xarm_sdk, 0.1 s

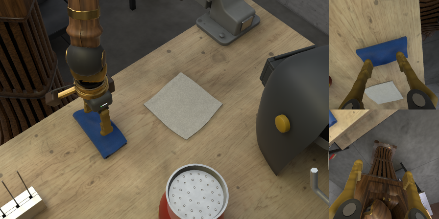R 294 49 1160, 0 0 -100, 0 -100 0, 100. L 406 394 959, 1 0 -100, -77 -64 -1, 60. Camera 869 545 1711, -55 0 -83, -6 100 4
right.set_servo_cartesian([293.9, 49.4, 1160.1, 179.8, 0.1, 0.1])
right.set_gripper_position(850)
left.set_servo_cartesian([405.8, 394.1, 958.7, -179.6, -0.1, -50.2])
left.set_gripper_position(509)

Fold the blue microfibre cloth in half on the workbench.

right.set_servo_cartesian([294.1, 49.6, 1159.9, 179.9, 0.1, 0.1])
left.set_servo_cartesian([406.5, 395.9, 930.8, -179.8, -0.1, -49.3])
